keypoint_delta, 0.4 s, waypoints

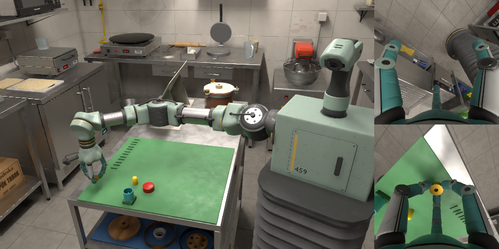R -388 729 969, 0 100 0, -15 0 99, 23, tips 0 -20 146, 17 9 146, -16 10 146. L 327 476 256, 0 100 0, -82 0 58, 142, tips 0 82 147, 71 -41 147, -71 -41 147. Base. Camera 779, -1 46 89, 100 3 0

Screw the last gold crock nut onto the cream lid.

R551403508509501520489501481t500513494i484492491m516490491 L501500500499500500499500500
